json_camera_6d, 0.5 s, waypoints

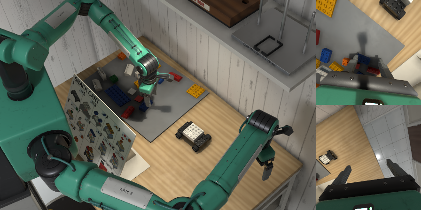R 316 188 1445, 6 63 78, 42 69 -59, 110. L -28 -30 1927, 7 63 78, -37 74 -57, 63. Base. Camera 1580, -6 -63 -78
{"right": {"position": [0.316, 0.188, 1.445], "rotation": [0.903, -0.366, 0.224, 0.425, 0.687, -0.590], "gripper": 0.110}, "left": {"position": [-0.028, -0.030, 1.927], "rotation": [0.928, 0.247, -0.279, -0.367, 0.739, -0.565], "gripper": 0.063}, "base": [0.000, 0.000, 0.000]}

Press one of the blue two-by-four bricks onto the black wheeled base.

{"right": {"position": [0.316, 0.187, 1.444], "rotation": [0.903, -0.365, 0.225, 0.425, 0.687, -0.590], "gripper": 0.110}, "left": {"position": [-0.060, -0.031, 1.976], "rotation": [0.815, 0.417, -0.403, -0.576, 0.658, -0.484], "gripper": 0.063}, "base": [0.000, 0.000, 0.000]}
